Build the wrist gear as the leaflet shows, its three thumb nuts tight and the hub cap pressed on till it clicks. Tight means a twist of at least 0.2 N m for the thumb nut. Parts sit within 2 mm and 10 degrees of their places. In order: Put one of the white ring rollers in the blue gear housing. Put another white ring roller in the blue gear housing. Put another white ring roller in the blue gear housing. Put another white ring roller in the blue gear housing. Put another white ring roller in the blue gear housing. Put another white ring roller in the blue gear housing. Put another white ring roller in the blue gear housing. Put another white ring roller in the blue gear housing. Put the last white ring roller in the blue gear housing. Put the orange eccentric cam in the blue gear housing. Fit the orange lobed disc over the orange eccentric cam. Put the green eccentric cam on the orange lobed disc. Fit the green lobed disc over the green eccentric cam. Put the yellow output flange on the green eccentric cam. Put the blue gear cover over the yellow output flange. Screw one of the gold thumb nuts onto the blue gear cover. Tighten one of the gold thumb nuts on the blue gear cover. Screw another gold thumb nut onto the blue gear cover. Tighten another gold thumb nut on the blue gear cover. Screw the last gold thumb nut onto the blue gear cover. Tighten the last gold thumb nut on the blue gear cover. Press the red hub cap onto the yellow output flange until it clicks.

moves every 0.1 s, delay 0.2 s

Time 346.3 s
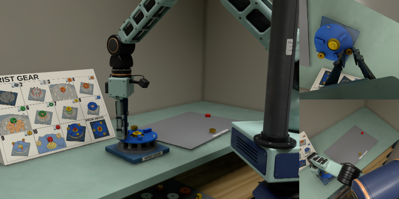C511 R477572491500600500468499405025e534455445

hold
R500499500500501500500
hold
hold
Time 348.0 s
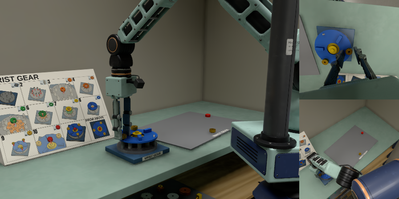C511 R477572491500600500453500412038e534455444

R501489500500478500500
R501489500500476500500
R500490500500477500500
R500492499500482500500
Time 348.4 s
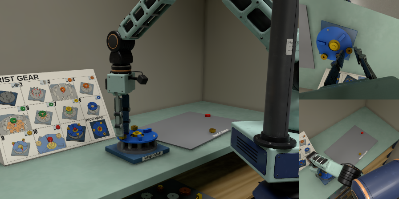C511 R477569491500600500474500403038e536453445

R500495500500489500500
R500498499500494500500
hold
R500500500
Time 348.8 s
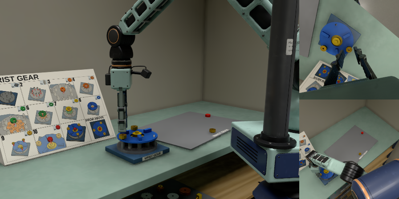C511 R477565491500600500501500400038e539451447

hold
hold
hold
R504500503500496500500
R510500508500491500500
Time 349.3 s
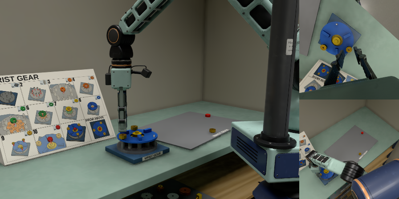C511 R477565491500600500503500400038e539450447

R519501515500484500500
R528501520499478500500
R533499524499474500500
R535498526500472500500
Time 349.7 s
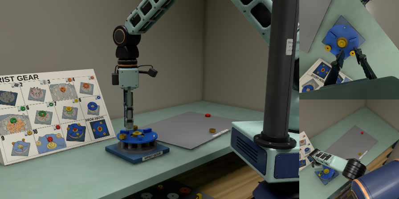C511 R483565495500600500522500402038e541449450

R536500526500470500500
R536501525500470500500
R536501525500471500500
R535501523500471500500
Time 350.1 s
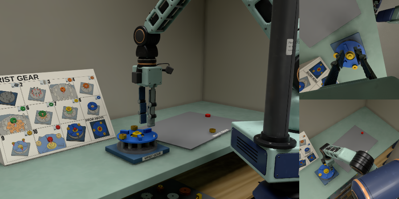C511 R499565507500600500561500421038e550443458

R535500524500471500500
R535498526500471499500
R535499527500471499500e514497513
R536500527500470500500
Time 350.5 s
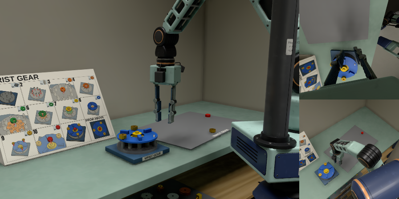C511 R515565517499600500589500455038e558440465

R536501526500470500500
R535501525500471500500
R534502525500472499500
R534504526501472499500
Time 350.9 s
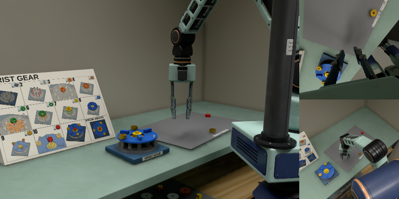C511 R530565529499600499600501498038e565439472

R533507524500473500500
R533509523500474500500
R531510523500474500500
R529510522500474500500
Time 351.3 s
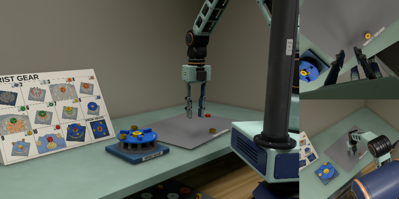C511 R545568540500600499592501539038e571439479

R529511522501475500500
R528512520501477500500
R522513516500482500500
R514514510500487500500
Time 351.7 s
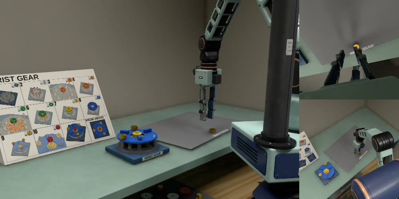C511 R558572550500600499571500571038e577442488

R507515505501493500500
R502516502
R500515500
R500513499
